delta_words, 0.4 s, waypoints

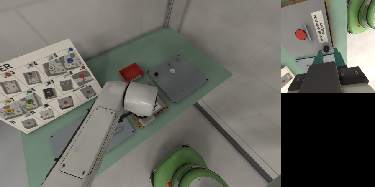R 4 466 102, 0 100 0, 56 0 -83, 38. Base. Head -34 64. Camera 540, 0 90 44, 100 0 0

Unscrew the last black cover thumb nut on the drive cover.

R right 2 down 22 away 6 close 4
